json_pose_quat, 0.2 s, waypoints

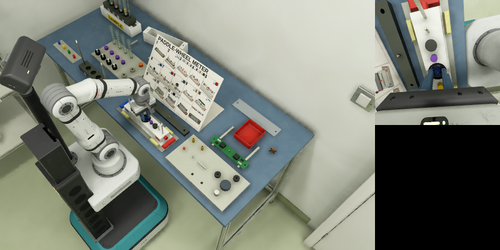R 303 -6 41, 1 0 -100, -99 10 -1, 20. Base. Camera -207 -819 1356, 39 40 -83, 72 -69 0
{"arm": {"position": [0.303, -0.006, 0.041], "rotation": [0.001, -0.669, 0.743, -0.004], "gripper": 0.020}, "base": [0.000, 0.000, 0.000]}

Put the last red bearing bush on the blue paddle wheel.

{"arm": {"position": [0.305, -0.023, 0.102], "rotation": [-0.002, -0.672, 0.740, -0.001]}}
